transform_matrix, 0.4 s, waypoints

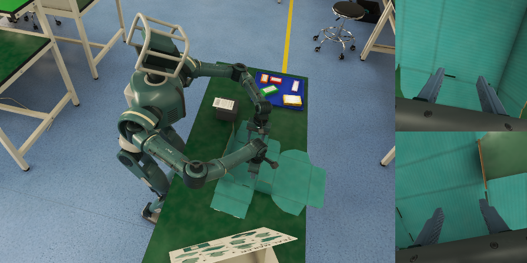R 544 -68 87, 8 14 -99, 0 -99 -15, 61. L 503 111 87, 1 -13 -99, -100 0 -1, 55. Base. Camera 529 -868 1215, -21 62 -76, 93 35 3
right matrix: 0.997 -0.003 0.076 0.544 -0.014 -0.989 0.145 -0.068 0.074 -0.146 -0.987 0.087; gripper: 0.061
left matrix: 0.001 -1.000 0.010 0.503 -0.991 -0.002 -0.132 0.111 0.132 -0.010 -0.991 0.087; gripper: 0.055
base: 0.000 0.000 0.000

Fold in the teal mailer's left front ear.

right matrix: 0.999 0.001 0.041 0.509 -0.001 -0.999 0.042 -0.027 0.041 -0.042 -0.998 0.069; gripper: 0.090
left matrix: 0.002 -1.000 0.005 0.421 -0.967 -0.003 -0.255 0.177 0.255 -0.004 -0.967 0.123; gripper: 0.001
